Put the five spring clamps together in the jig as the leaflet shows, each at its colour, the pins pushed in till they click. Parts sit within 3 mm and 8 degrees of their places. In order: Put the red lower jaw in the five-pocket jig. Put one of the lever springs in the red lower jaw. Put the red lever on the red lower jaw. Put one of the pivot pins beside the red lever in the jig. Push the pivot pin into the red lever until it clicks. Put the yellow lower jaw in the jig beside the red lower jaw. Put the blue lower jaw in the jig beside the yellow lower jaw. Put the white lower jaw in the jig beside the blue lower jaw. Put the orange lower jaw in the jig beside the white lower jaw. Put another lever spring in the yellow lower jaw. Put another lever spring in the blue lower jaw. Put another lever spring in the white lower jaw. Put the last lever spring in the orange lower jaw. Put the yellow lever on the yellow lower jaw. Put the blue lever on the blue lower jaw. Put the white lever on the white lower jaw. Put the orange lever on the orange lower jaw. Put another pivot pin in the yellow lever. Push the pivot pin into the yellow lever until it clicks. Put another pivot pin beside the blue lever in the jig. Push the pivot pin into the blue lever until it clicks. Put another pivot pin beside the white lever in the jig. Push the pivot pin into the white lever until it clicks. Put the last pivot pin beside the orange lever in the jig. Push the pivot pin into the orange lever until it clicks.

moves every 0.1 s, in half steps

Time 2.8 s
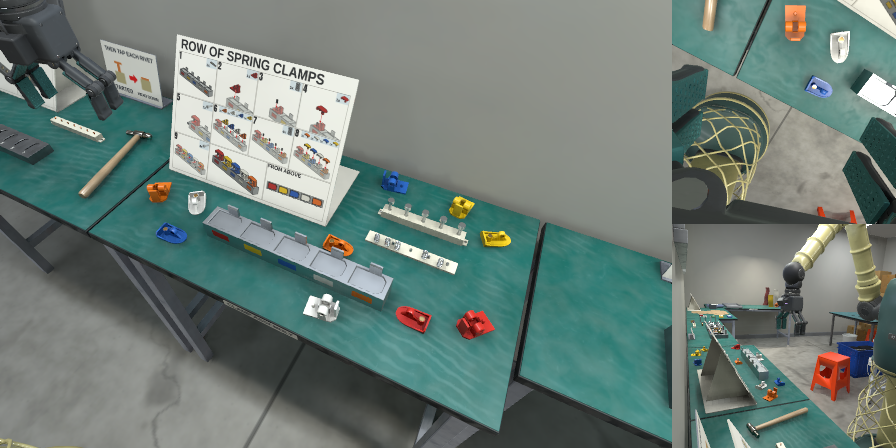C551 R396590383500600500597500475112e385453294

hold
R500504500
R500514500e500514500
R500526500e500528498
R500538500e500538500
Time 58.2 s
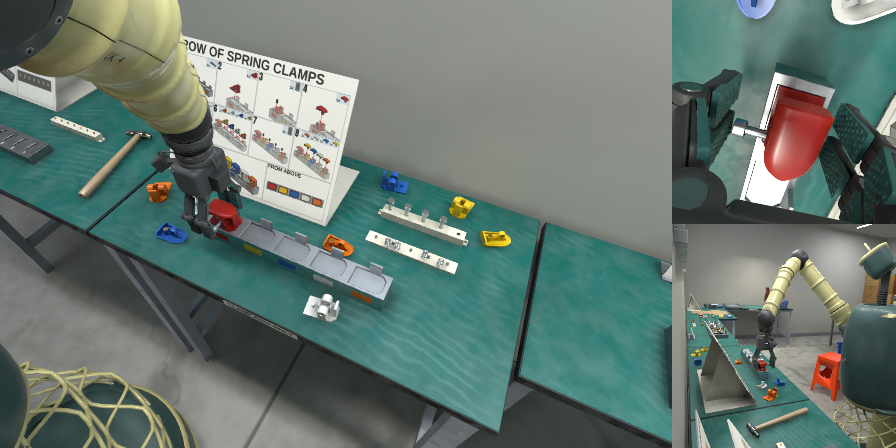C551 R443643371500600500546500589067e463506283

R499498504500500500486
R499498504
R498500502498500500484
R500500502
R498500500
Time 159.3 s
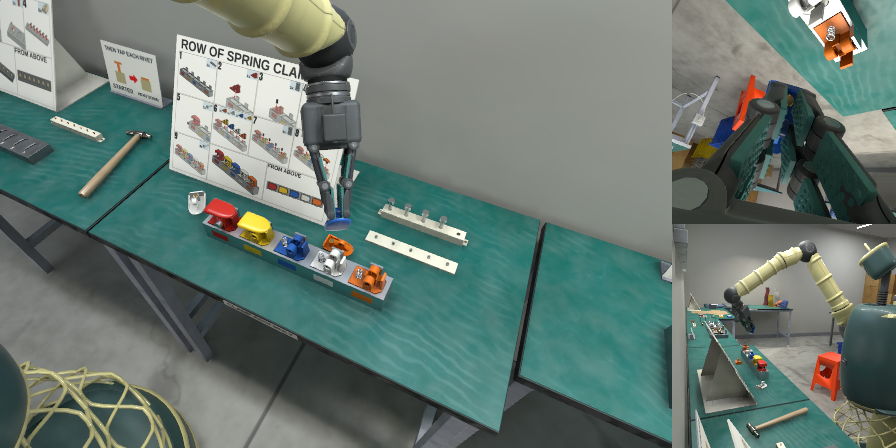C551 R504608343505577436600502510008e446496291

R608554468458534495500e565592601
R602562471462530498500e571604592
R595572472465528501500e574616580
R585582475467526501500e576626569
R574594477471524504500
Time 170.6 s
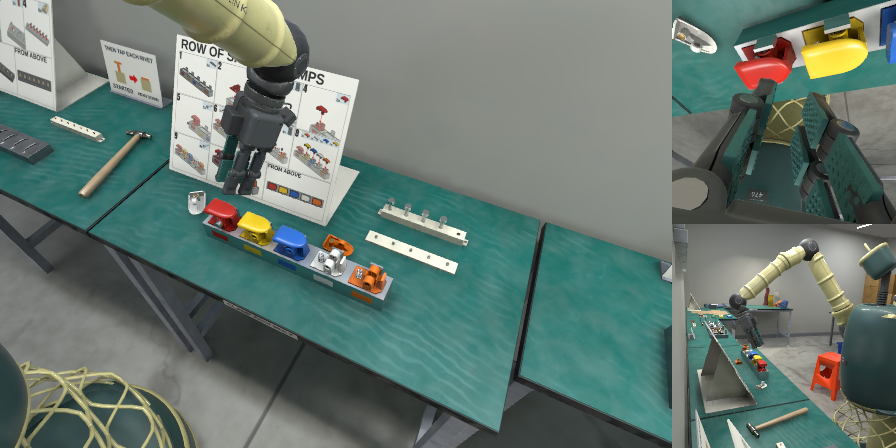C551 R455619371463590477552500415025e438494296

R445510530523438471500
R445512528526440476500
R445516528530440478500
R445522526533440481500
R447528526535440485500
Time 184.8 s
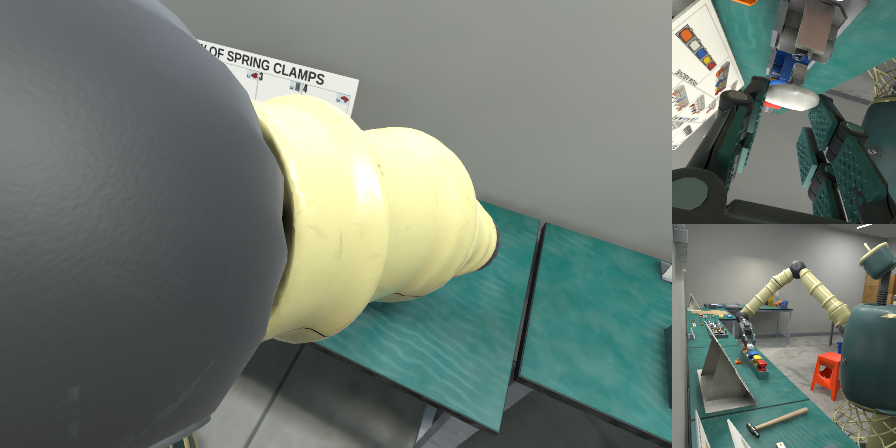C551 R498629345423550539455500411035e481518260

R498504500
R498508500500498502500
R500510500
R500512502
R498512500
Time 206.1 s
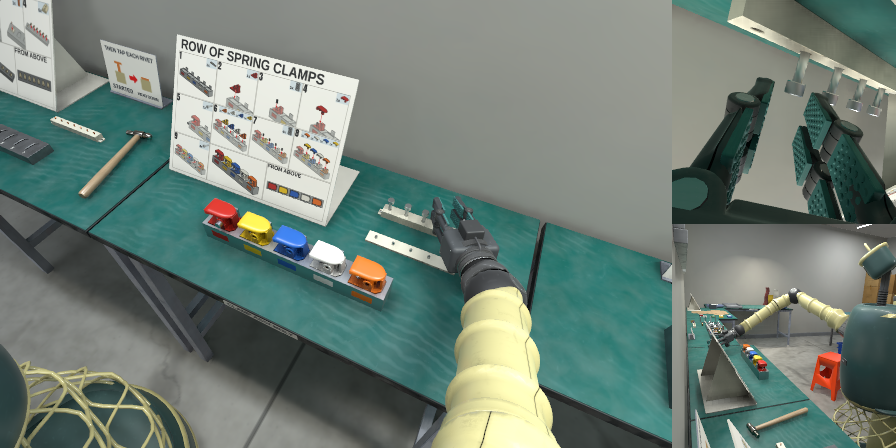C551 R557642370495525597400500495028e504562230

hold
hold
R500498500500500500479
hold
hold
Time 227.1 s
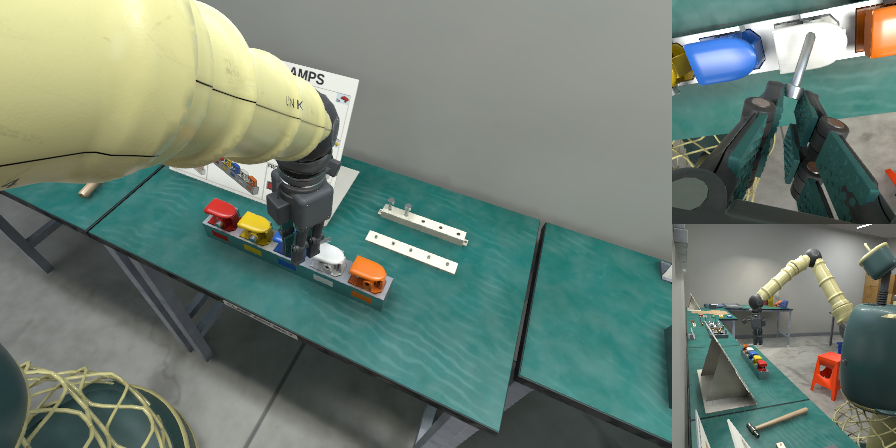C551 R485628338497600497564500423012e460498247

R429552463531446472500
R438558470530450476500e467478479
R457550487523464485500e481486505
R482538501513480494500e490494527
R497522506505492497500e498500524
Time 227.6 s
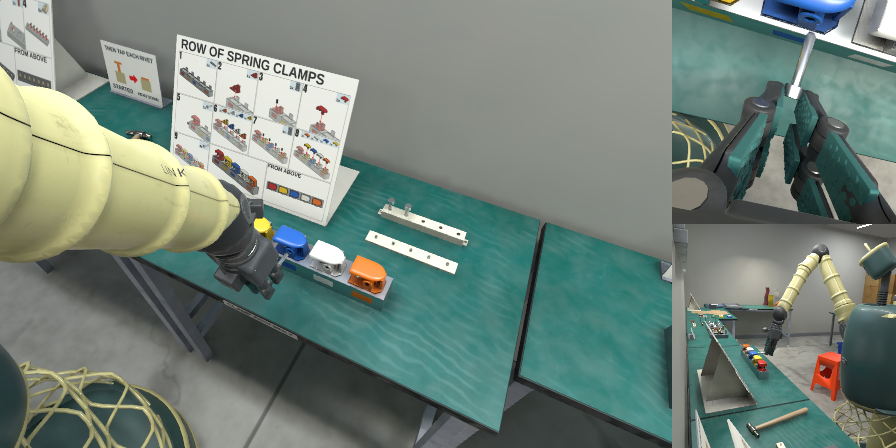C551 R471642332512597522589500453013e452492245

R501512504e504500513
R502504502502500500500e503500507
hold
hold
hold
hold
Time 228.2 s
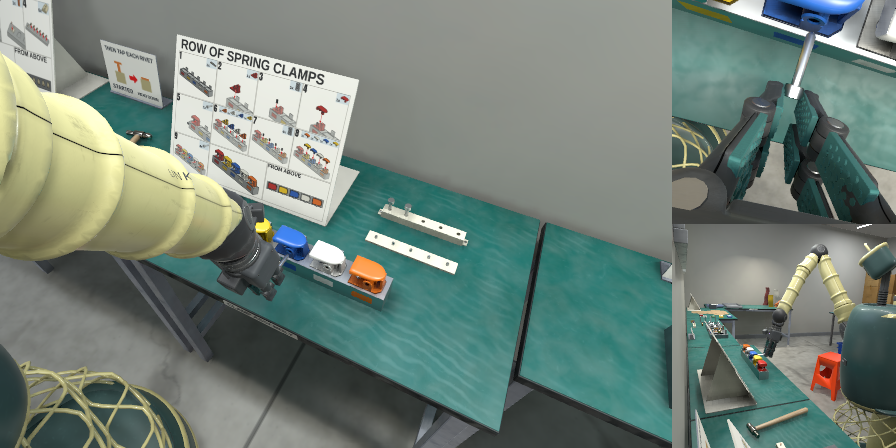C551 R471644332512597523589500454013e452492247

R502498502498498500500
R503496505498496500500
R503498507
R505500509
R504500511
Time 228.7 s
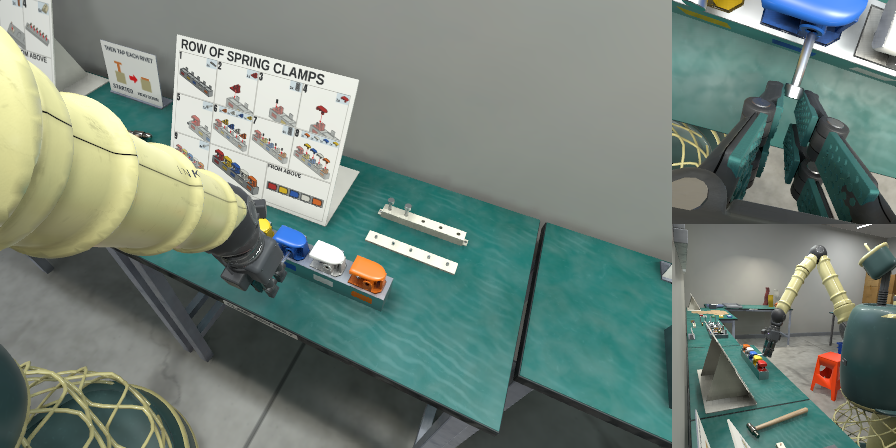C551 R472643334512597523590500456013e454493247

R504500511
R504500511
R504498511
R502498510
R502500510
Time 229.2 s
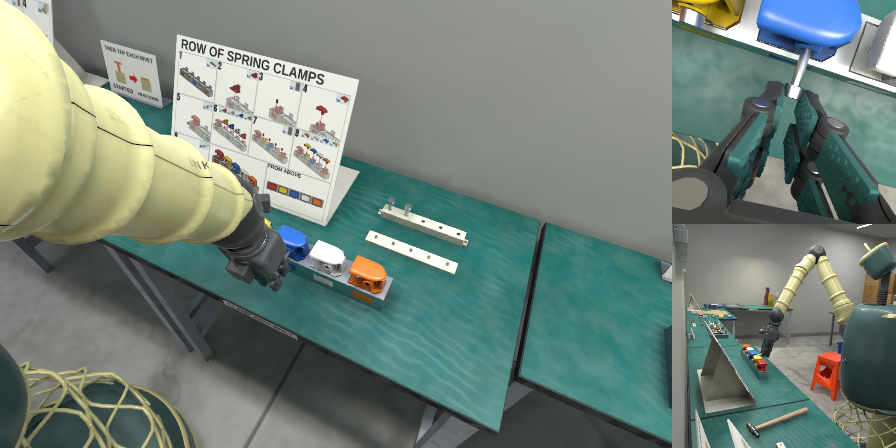C551 R473643337512597522590500456013e455494248

R504500511
R506498511
R507498509
hold
hold
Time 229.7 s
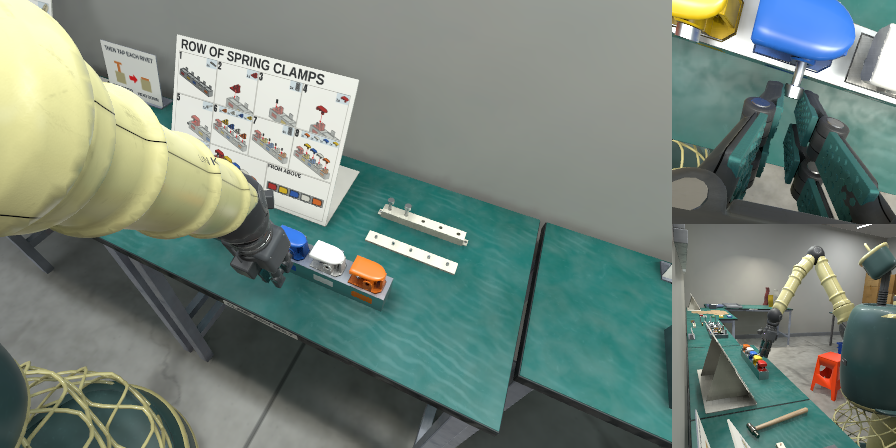C551 R475643339511597522590500456013e456495249

hold
R500498502500500500514
R500500502500500500509
hold
hold
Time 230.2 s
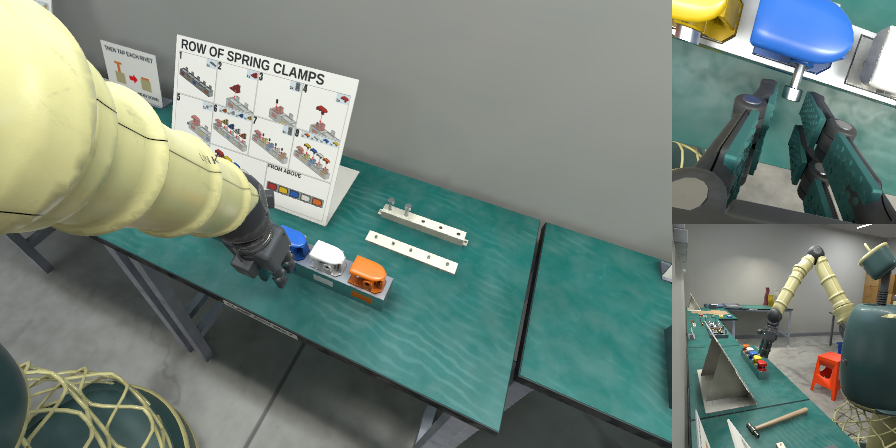C551 R475643339511597522590500456022e456495250

hold
hold
R499484496
R497466493500502500513
R497442495500512502500e483490453
R499426504496528501525e467482463
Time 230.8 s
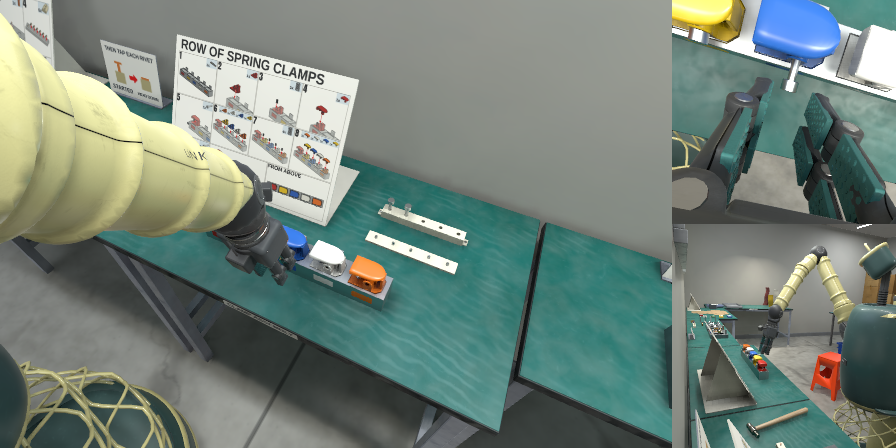C551 R474636338512597522588500452034e454494243

R508410511493550505500e445468489
R513404518491566507515e433460514
R513420520491574509500
R515446521492576511515
R519470523494576511500
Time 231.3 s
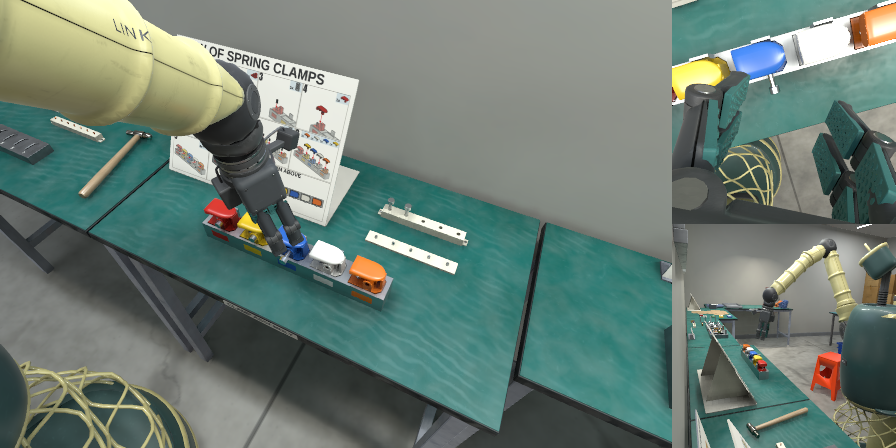C551 R477615342514599507545500411072e438484248

R519492523496576512515e476490573
R519518523498576512500e492502576
R519544521500574512500
R519572519500570512500
R516588515502562510500
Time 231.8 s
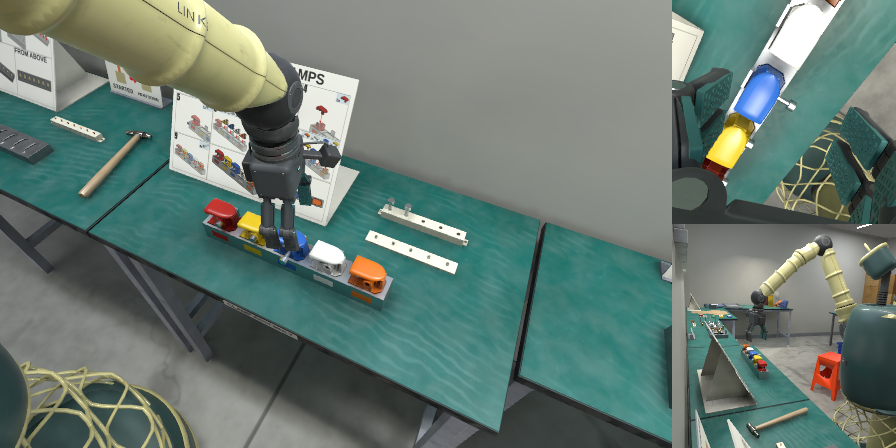C551 R483623348503600499475499403086e436485270

R511580510503542507500e529526559
R506558503502522502500e525520536
R500532500502508500500
R500514502
R500504500
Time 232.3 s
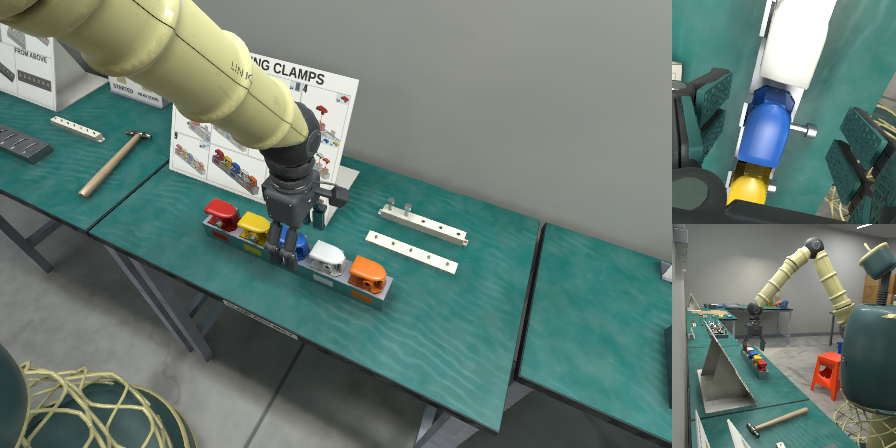C551 R484637349499600500455499411086e441490280

hold
hold
hold
R498510502
R495522503500502500492
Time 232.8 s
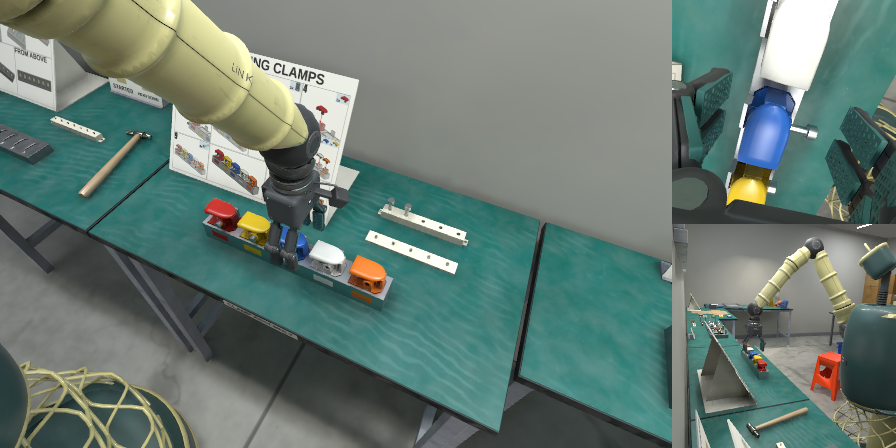C551 R484637349500600500455500411086e442491281

R496528501
R498526500
R500516498
R502506500500500498483
hold
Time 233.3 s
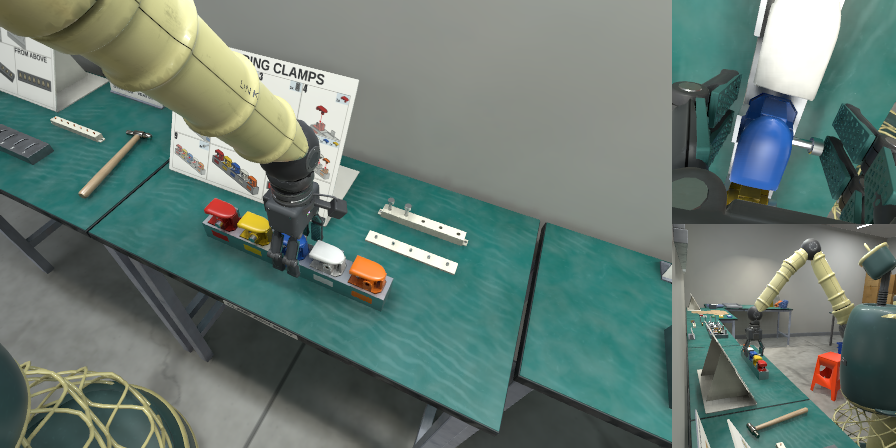C551 R484643349500600500454500411068e443492285

R499498504500500500486
R501498504
R500498502500500500483
R499498504
R500500502
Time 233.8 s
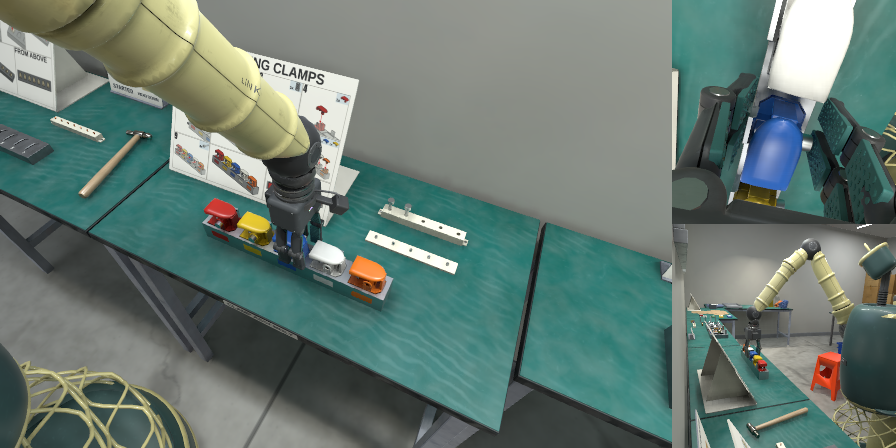C551 R485642351500600500454500411052e443493285

hold
R500500502
hold
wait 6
R500500502500500500514
R500498502500500500510
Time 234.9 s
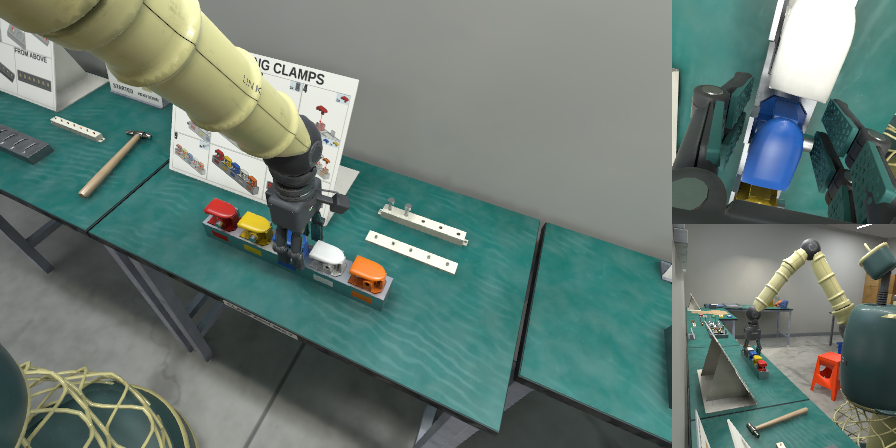C551 R485642351500600500454500411065e443493286

R498498500
hold
hold
hold
R498488500
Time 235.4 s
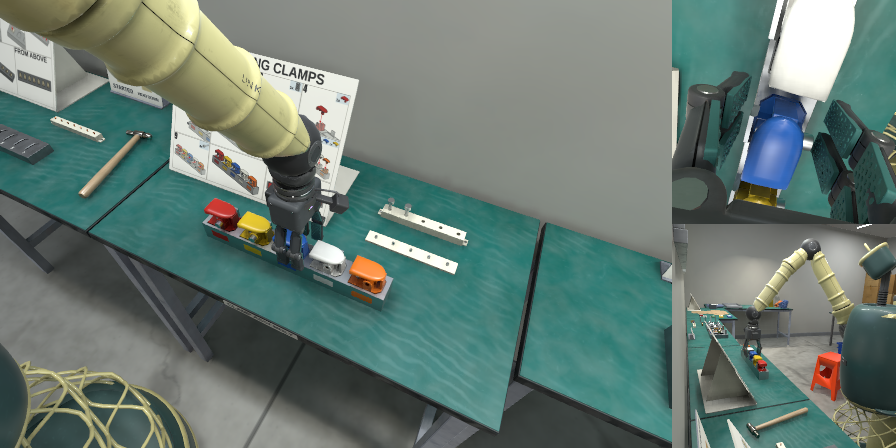C551 R485642351500600500454500411062e443493286

R498474500
R498466500
R502462502500500502493e496490473
R511450506503500507500e513494454
R523438510506500513492e529500442
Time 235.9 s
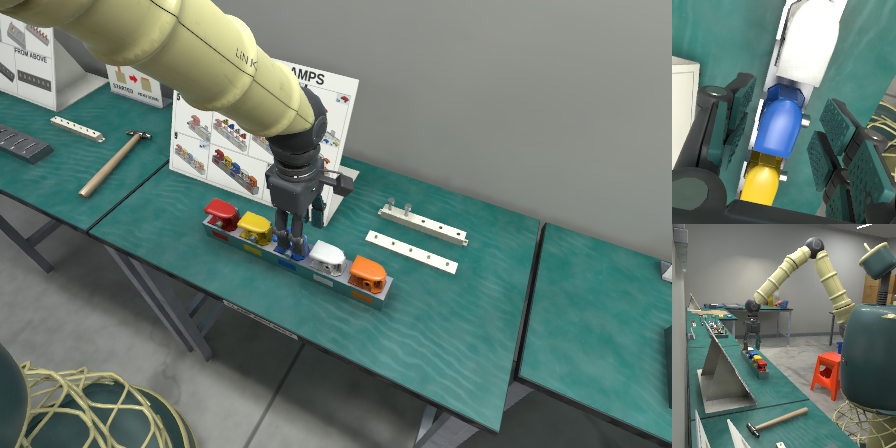C551 R486630352497600501455500411052e442490278

R543432521514500526500e549514445
R564432532520500540493e582540440
R579446539523500548500
R587462540526500551493
R591480543528500553500
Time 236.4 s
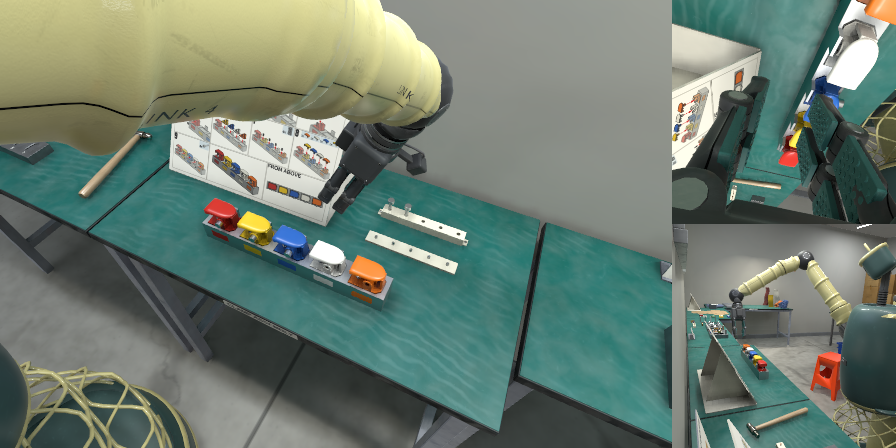C551 R506615361459589521455500411035e466504263

R588492544528500553493
R585508542526500551500e606626510
R577518536525500546500
R567526535524502542500
R559534536522502540500
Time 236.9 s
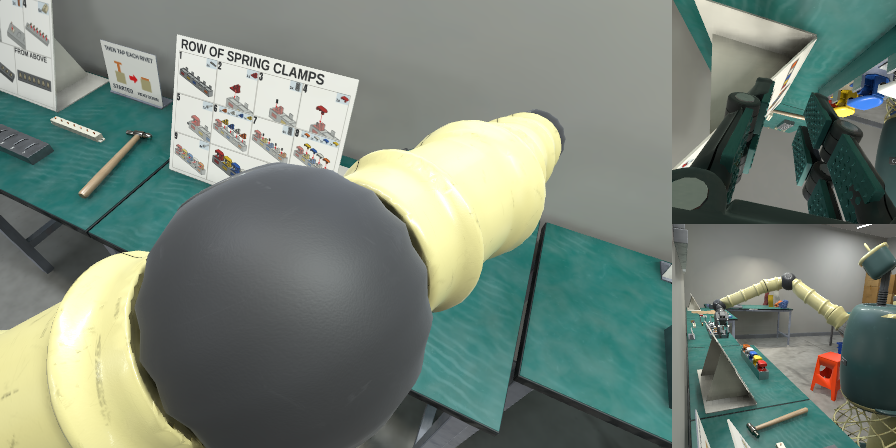C551 R527618372426556537455500411028e494537266

R555544535520500538500
R552554532519502535500
R546564527517502533500
R533560519512502524500
R520554515508502515500
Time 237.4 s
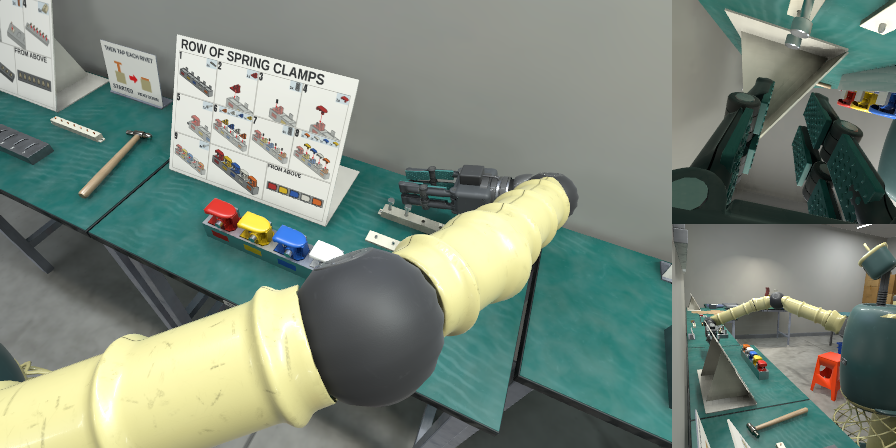C551 R540633379415529543455500411028e505569278

R507534509
R501520504502500502500
hold
hold
R498500500
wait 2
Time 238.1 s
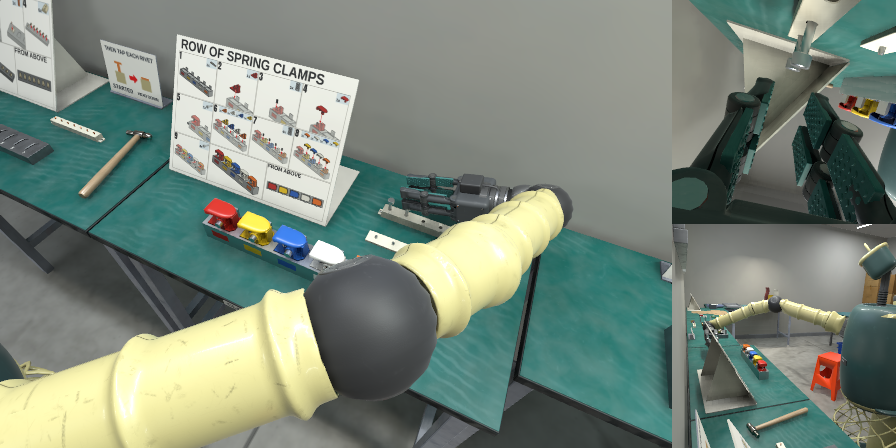C551 R540637379414526544455501411028e506576281

R500504502
R500512500
R498518500
R500518502502502500500
R500516502
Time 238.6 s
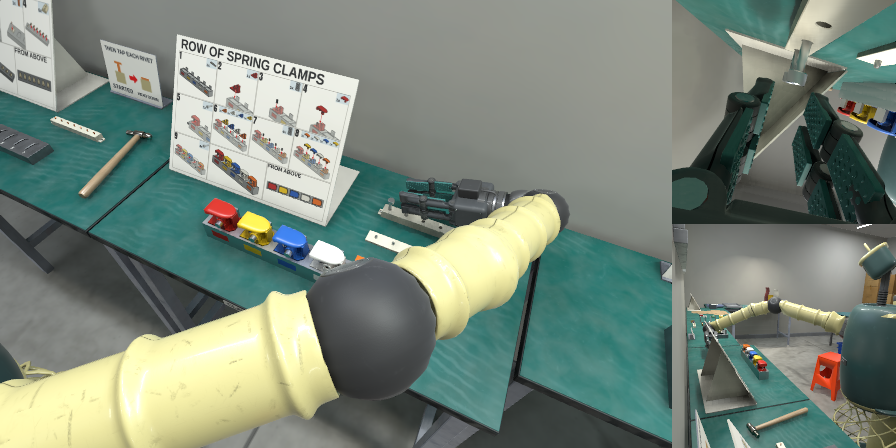C551 R540640379414526544455501411028e506578282

R498512502500500500500
R498506502
R500502502
hold
R498500500
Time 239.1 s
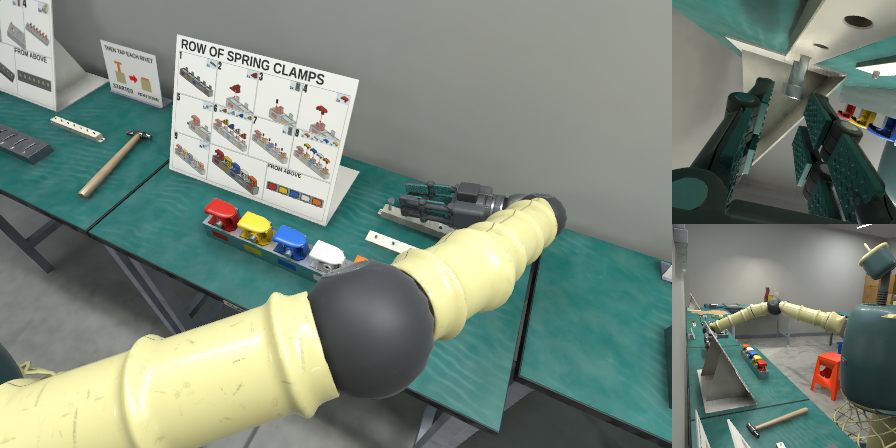C551 R541642380414526544455501411028e506580282

R498500500500500500479
hold
hold
hold
hold
hold
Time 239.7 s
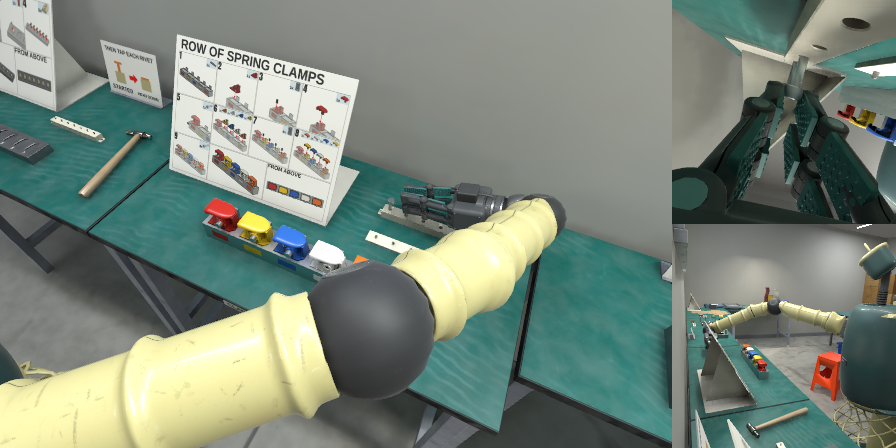C551 R540642380414526544455501411013e506580282

R500488502
R500476502
R500466500
R498460498500500498500
R490454488497492491500
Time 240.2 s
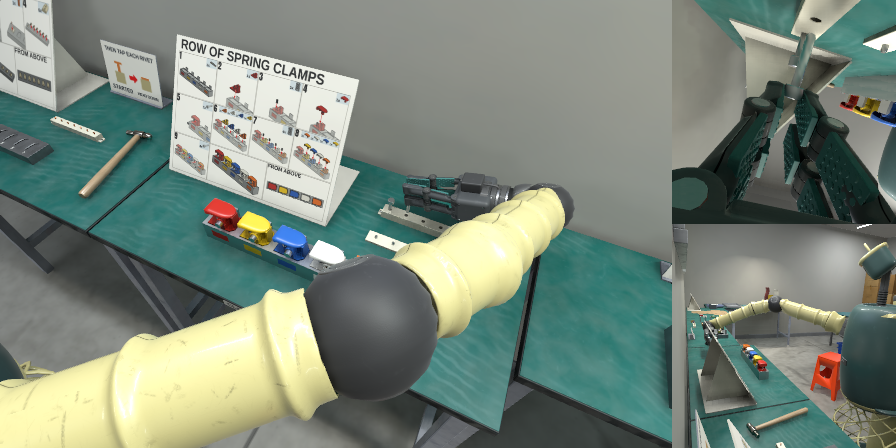C551 R540635379414527543455501411013e506576281

R478450474492482485500
R456450455489468470500
R437456436486456457500
R431462424487450451500
R434472419490448448500e451376466
